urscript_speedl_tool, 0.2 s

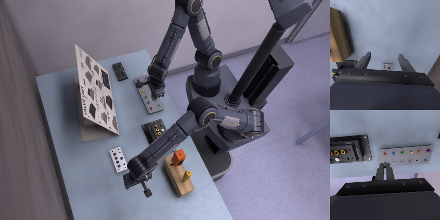R 91 1204 759, 0 100 1, -42 -1 91, 7. L 26 1217 316, 0 100 0, -91 0 -41, 80. Base. Camera 1349, 11 86 49, 99 -12 0

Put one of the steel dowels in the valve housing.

speedl(in_tool([0.032, -0.200, -0.024, 0.00, 0.00, 0.00]), a=5) # right
rq_move(255) # right
speedl(in_tool([0.000, 0.000, 0.000, 0.00, 0.00, 0.00]), a=5) # left
rq_move(70) # left
set_base([0.000, 0.000, 0.00])
